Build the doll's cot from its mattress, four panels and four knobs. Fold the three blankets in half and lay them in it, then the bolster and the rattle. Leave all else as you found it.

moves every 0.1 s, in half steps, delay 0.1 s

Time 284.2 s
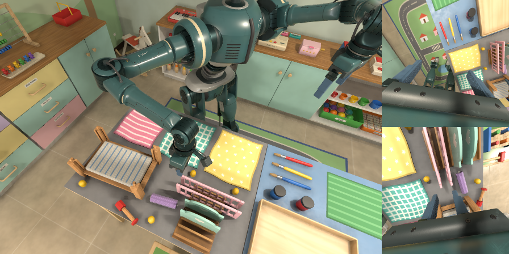C554 R497668322498600493459493409035e439598369 L612608368500600500416500446110e644573433

R593546470509500495503e615450429
R593548470e628460435
R588548472503498495500e622472450
R557532483501498496496e578486474
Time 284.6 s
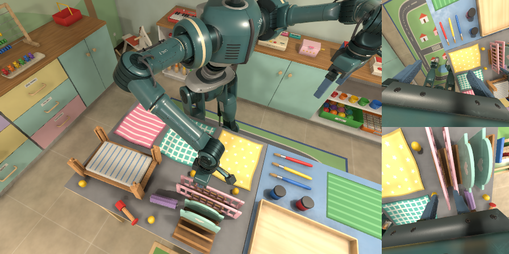C554 R516677315498600500458499409038e464584353 L612608368500600500416500446110e643573433

Re527500491
hold
hold
hold
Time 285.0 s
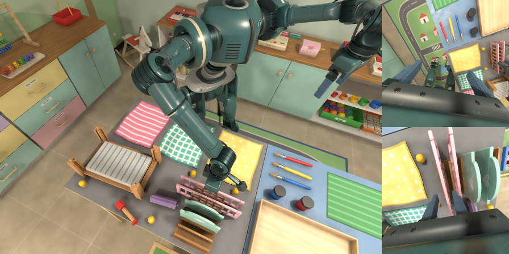C554 R523681313500600500459500409034e474583349 L612608368500600500416500446110e644573433

hold
R502500499
R502504499500500500503
R502522499
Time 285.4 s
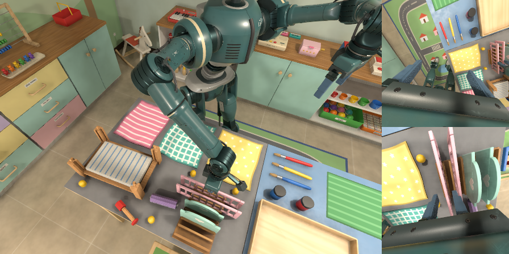C554 R523681313500600500459500409034e474583349 L612608368500600500416500446110e644573433

R502542499500500500492
R500552500
R499552498500500500492e526518489
R501552502e551500489
